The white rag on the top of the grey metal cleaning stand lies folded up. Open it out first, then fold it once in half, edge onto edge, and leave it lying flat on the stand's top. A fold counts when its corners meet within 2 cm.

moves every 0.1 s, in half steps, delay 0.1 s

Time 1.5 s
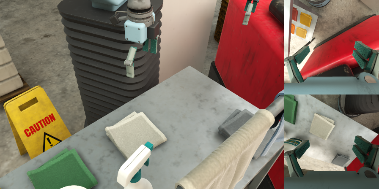C545 R498613398500600500541500591120e444529403 L612633503500600500542500591120e560594527

hold
R500494500 L500494500
R500482500e500482500 L500482500e500482500
R500464500e500464500 L500464500e500466500
R499448502e499450502 L500448500e500452500
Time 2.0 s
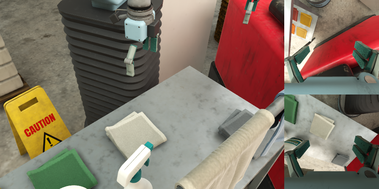C545 R498609397500600500541500591120e444525404 L612629503500600500542500591120e561591527

R499446502e497450503 L499446502e500450500
R499450502e499454502 L499450502e500452500
R500456500e501456498 L500456500e500456500
R500460500e501458498 L500460500e500458500
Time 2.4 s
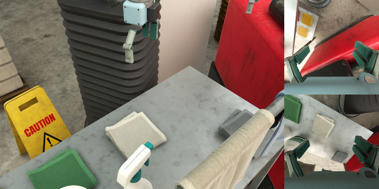C545 R498599398500600500542500591120e444516404 L612619504500600500542500591120e561581527

R500464500e503460497 L500462500e500460500
R500474500e502466494 L500472500e497468500
hold
hold
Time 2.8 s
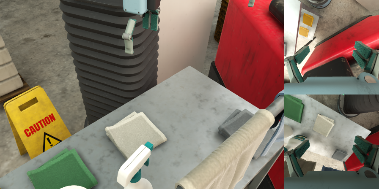C545 R498593398500600500542500591120e444509403 L612613503500600500542500591120e560574528

R500500500
hold
hold
hold
R497504497500506500500
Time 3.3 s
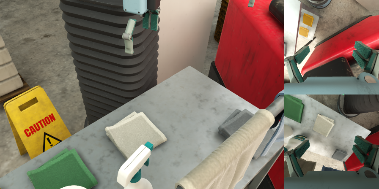C545 R498594398500600500541500591120e444509403 L612614503500600500542500591120e560575527

R492516491500514500500
R484530482500526500500
R477546474500538500500
R474562469497552500500
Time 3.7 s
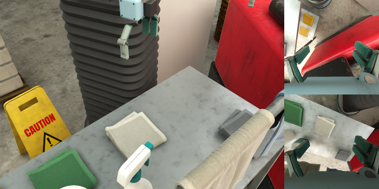C545 R495599394500600501556499583120e440518398 L612614504500600500542500591120e560575528

R471576466496564499500
R472586467494574498500
R473598473494584495500
R475604480492590494500
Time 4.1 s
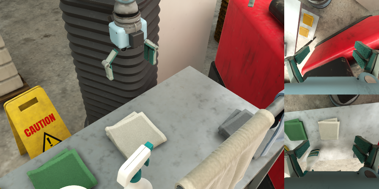C545 R490617388502600498590499545120e431542391 L612614503500600500542500591120e560575527

R478608490492596494500e464644507
R478610498491602492500
R481604508491602492500
R486594517492598491500
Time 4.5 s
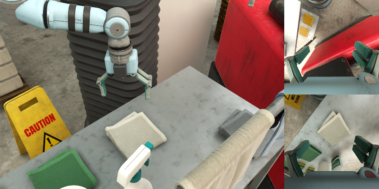C545 R485642387504600491595494469120e424572395 L612614503500600500542500591120e560574528

R490584522492592491500
R490570525493580492500
R490554525495566493500
R492538522495550496500
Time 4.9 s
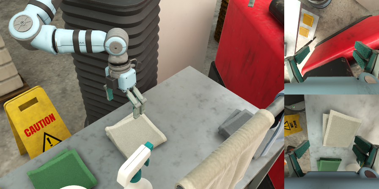C545 R483655392503599486565487425120e422592405 L612613503500600500542500591120e560574527

R496524515497532497500
R499510507498514499500
hold
hold
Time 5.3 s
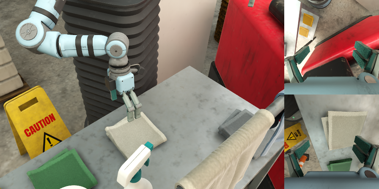C545 R483657393502599485557486419120e422598409 L612613503500600500542500591120e560574527

R497510497497500497477
R495520496492502494460
R495526496491502492460
R498528499491500492460
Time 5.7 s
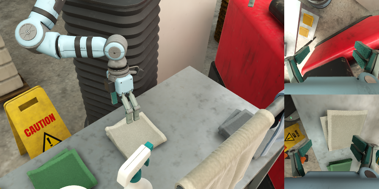C545 R482661392505598481556481419094e420599411 L612614503500600500542500591120e560574527

R499528502491500495466
R499530502
R500534500497500497500
R500534500
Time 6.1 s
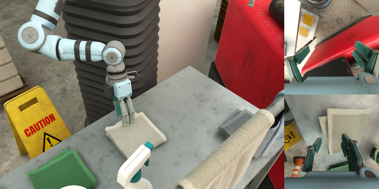C545 R482667392508597477555476420060e419604417 L612613503500600500542500591120e560574527

R502522501498498499500
R502508501500498500485
R503500503
R502498501500502500484
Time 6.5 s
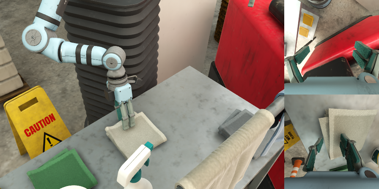C545 R483670392508597477556476421045e420606419 L612613503500600500542500591120e560574527

R502496501
R502494501500500500490
hold
R502498501500498500489
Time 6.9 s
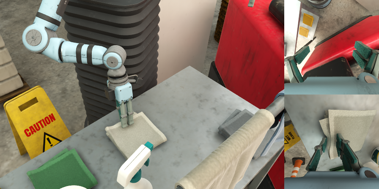C545 R483670393508597477555476420027e420606419 L612613503500600500542500591120e560574527

R502498501
R503498503500500500490
hold
R502500501500500500494
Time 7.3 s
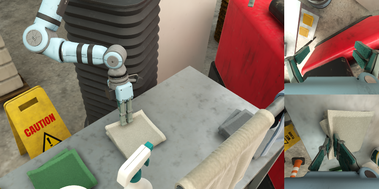C545 R483669393508597477556476420008e420607419 L612613503500600500542500591120e560574527

R502500501500500500495
R502500504
R502500504
hold
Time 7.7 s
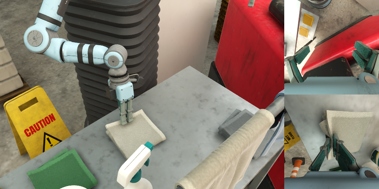C545 R484669393508597476556476420007e421607420 L612613503500600500542500591120e560574527

R502500501
R503496503
R503476500
R504458495
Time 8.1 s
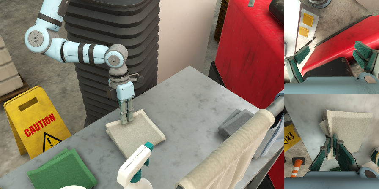C545 R484666393508597476556476420007e421607419 L612614503500600500542500591120e560574527

R503468497
R501486498
R500498500500502500500
hold
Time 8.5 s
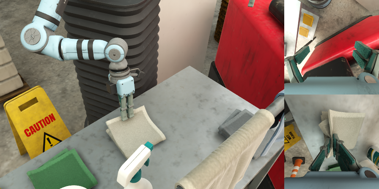C545 R485663393508597476555476420007e421604416 L612613503500600500542500591120e560574527

hold
R492502501503480503500
R485506503505462507500
R479508504507452508500
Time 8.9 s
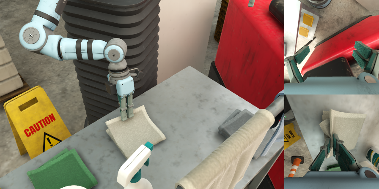C545 R483664393509597479565479427007e419601414 L612614503500600500542500591120e560574527

R479508504508454506500
R480506502506454505500
R479506501506452505500
R480504499506452505500
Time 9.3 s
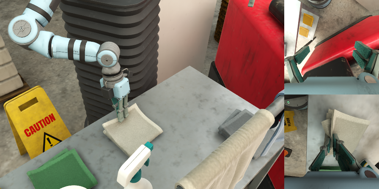C545 R479666394511599487586484452006e416593410 L612613503500600500542500591120e560574527

R483504496506452505500
R485502493505452507500
R483502492505454507500
R483500492505454507500
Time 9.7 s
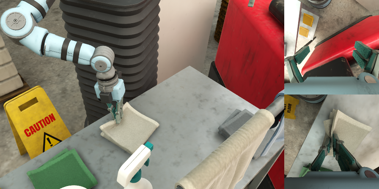C545 R475667392509599495599490487006e415587406 L612613503500600500542500591120e560574527

R485500490506452505500
R486498486506452505500
R487498484505452504500
R490498484505452504500
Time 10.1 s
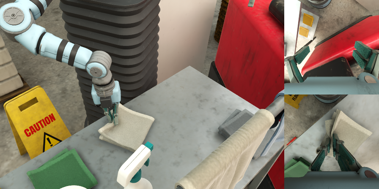C545 R473666390507600501598493516006e416583403 L612613503500600500542500591120e560574527

R490500484506452502500
R491500480506452502500
R492500478506452502500
R495500475507452501500
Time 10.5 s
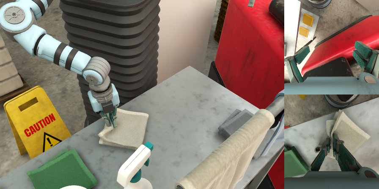C545 R471666386505600508588492547006e418584402 L612613503500600500542500591120e560574527

R495500475507452498500
R496500473507452498500
R496500476506454499500
R499500486503470500500
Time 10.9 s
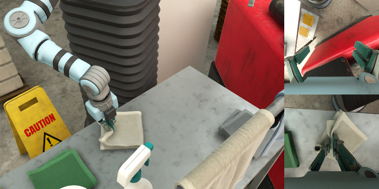C545 R470666381502599515568488573006e421588403 L612613503500600500542500591120e560574527

R499500494500488500500
hold
hold
hold
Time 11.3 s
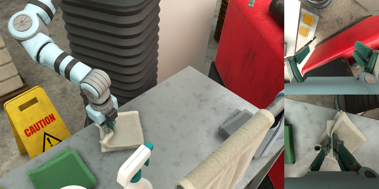C545 R470666380501599515564488576006e422589403 L612613503500600500542500591120e560574527

R525462507497508500500
R551426513494514501500
R570412518494520501500
R578422522495522496500
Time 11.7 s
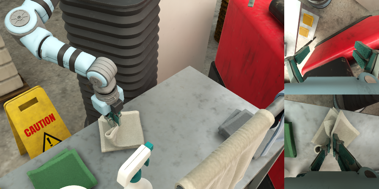C545 R478655382502599511570490571006e424584399 L612613503500600500542500591120e560574527

R588434525496526492500
R594448527496526489500
R600476529499526489500
R601504531498526490500
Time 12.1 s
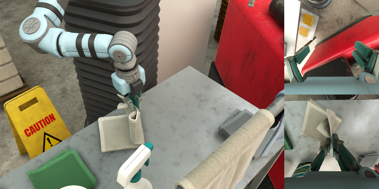C545 R496644387510599507581488558006e434595402 L612613503500600500542500591120e560575527

R599530534499526492500
R589546533499524494500
R576558536501518496500
R564560539
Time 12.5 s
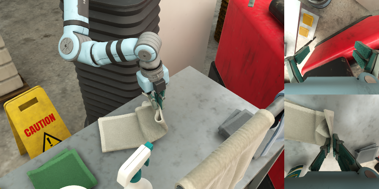C545 R516655395514599506589484543006e453611414 L612614503500600500542500591120e560575527

R549562545500500497500
R533558548498492499500
R519550556498484499500
R502536561498476499500
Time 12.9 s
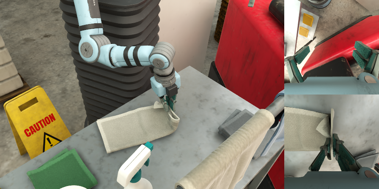C545 R522665403514599507586484549006e461619426 L612614503500600500542500591120e560575527

R490522564500470497500
R482510563501468498500
R478506565501466498500
R481504559501468498500
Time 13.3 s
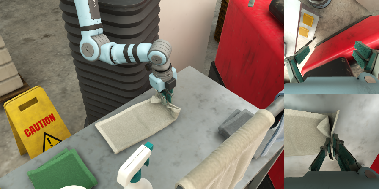C545 R519668416514599509573484566006e457623434 L612613503500600500542500591120e560574527

R487504538503478500500
R496502515
hold
hold
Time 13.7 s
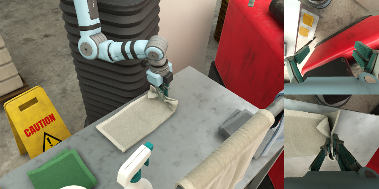C545 R518669421513599511567483573006e456624438 L612613503500600500542500591120e560574527

hold
hold
R505502507500500500520
R511502512500500500527
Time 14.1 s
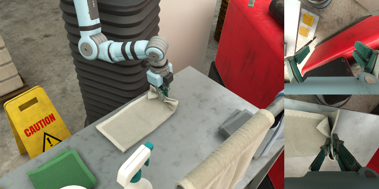C545 R518669421513598512567483572007e456624438 L612613503500600500542500591120e560574527

R517476517
R515448517498504499520
R490446500497522503500
R460466480499542507500
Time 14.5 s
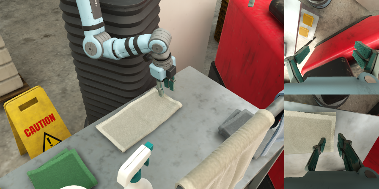C545 R519661424513599510571484568037e459624439 L612614504500600500542500591120e560574527

R436488464500556510500
R424500457500566513503
R420506456498568512500
R420506456497570510500
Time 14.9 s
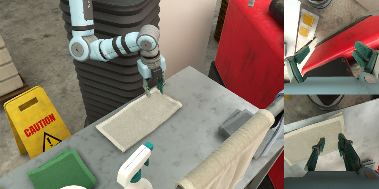C545 R505660416509599504594490532040e445621430 L612613503500600500542500591120e560574527

R422504457495568509500
R422504457495568509500
R420506456495568506500
R422506457493566505503
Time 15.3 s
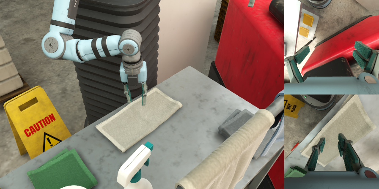C545 R487661406504600497598495479040e428610419 L612614504500600500542500591120e560574528

R422504457492566507500
R422504457491568505500
R423504456490568502500
R427504459490564502500
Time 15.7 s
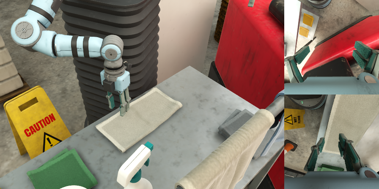C545 R472662397499599490578495437043e416591408 L612613503500600500542500591120e560574527

R453502475493542502500
hold
R498498499
hold
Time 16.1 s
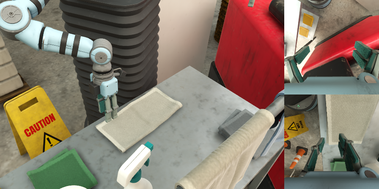C545 R468663395497599488569494428043e414582404 L612613503500600500542500591120e560574527

hold
R498516499502502494500
R495534496506502489500
R497542497509502486500
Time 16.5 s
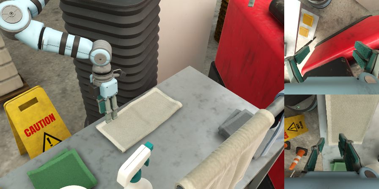C545 R467667394501600491568493427043e413583405 L612614503500600500542500591120e560574527

R501538498507500488500
R501526498505500491500
R500514500
R500504503498498499500
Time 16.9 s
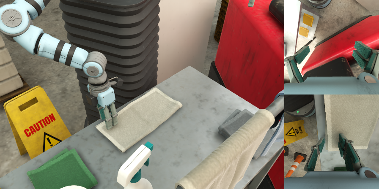C545 R467672394506600494567492427043e412586407 L612613503500600500542500591120e560574527

R503500503499496502490
R503500503500498500500
R502500501500502500481
R500500503
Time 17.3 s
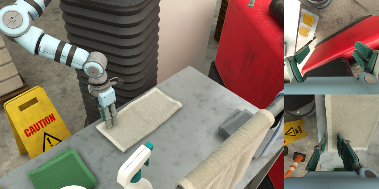C545 R468672394506600494568492427025e412587408 L612613503500600500542500591120e560574527

R503498503500498500486
R503500503500500500500
R503500503500502500486
R502500501500500500500
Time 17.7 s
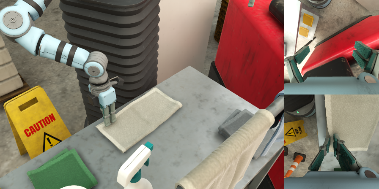C545 R468672395506600494568492427003e412588409 L612613503500600500542500591120e560574527

R502498501
R500500503
R500500503500502500500
R503500503500500500500
